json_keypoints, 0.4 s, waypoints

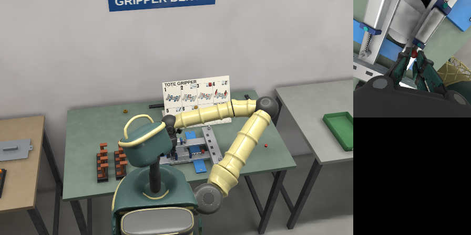R 489 -95 89, 1 -1 -100, -94 -35 0, 15. Base. Camera -804 13 1568, 73 -8 -68, -9 -100 2
{"arm": {"points": [488.4, -93.6, 208.7, 505.3, -88.7, 88.7, 472.9, -100.8, 88.7]}, "base": [0.0, 0.0, 0.000]}

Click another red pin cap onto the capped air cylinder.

{"arm": {"points": [487.0, -91.2, 203.4, 500.8, -87.6, 83.4, 474.6, -97.3, 83.4]}, "base": [0.1, 0.0, 0.000]}
